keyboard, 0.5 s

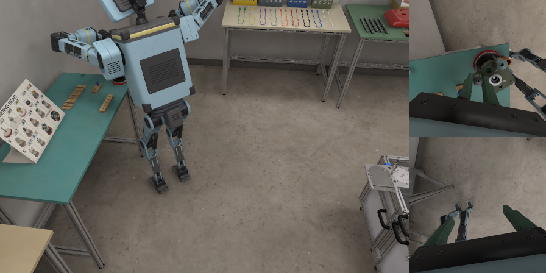R -230 1115 2123, -1 100 -1, 84 1 55, 110. L -668 1160 1937, 0 100 0, 86 0 -51, 21. Base. Camera 2107, -1 70 72, 100 2 0

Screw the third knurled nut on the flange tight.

L> z15
